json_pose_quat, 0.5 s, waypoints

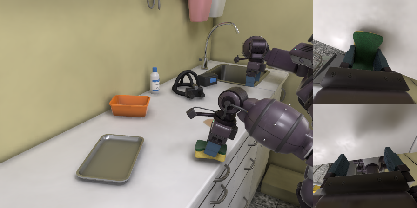R 560 1 948, 0 0 -100, 0 -100 0, 94. L 514 624 904, 26 8 -96, 29 -96 0, 48. Camera 260 1326 1358, 51 -77 -39, -83 -55 0
{"right": {"position": [0.560, 0.001, 0.948], "rotation": [0.000, -1.000, 0.001, 0.000], "gripper": 0.094}, "left": {"position": [0.514, 0.624, 0.904], "rotation": [0.018, -0.980, -0.145, -0.137], "gripper": 0.048}}

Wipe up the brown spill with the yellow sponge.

{"right": {"position": [0.560, 0.000, 0.948], "rotation": [0.000, -1.000, 0.000, 0.000]}, "left": {"position": [0.516, 0.613, 0.924], "gripper": 0.046}}
